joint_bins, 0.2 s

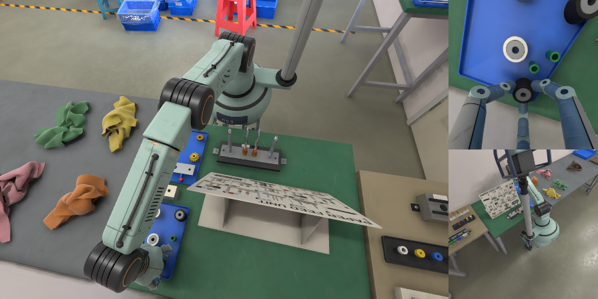R joints 10 55 41 2 73 -94, 654 -114 804, 0 0 -100, 10 99 0, 31, tips 0 -23 147, 20 12 146, -21 12 146. Torso joints 155. Base. Camera 611 95 1484, -47 -11 -88, -19 98 -3

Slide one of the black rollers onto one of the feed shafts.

129 117 138 129 130 127 29 128 128 128 128 128 128 128 128 128 128 128 128 128
